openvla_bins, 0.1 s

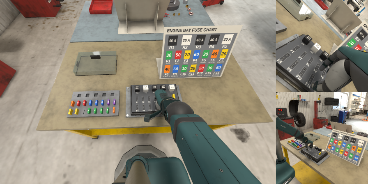R 96 61 546, 0 47 88, -3 -88 47, 19, tips 14 23 124, 15 71 125, 7 43 74. Base. Head 88 62. Camera 613, 0 -47 -88

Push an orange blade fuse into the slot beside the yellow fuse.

128 128 128 128 128 128 53 128 128 128 128 128 128 128 128 128 105 128 128 128 128
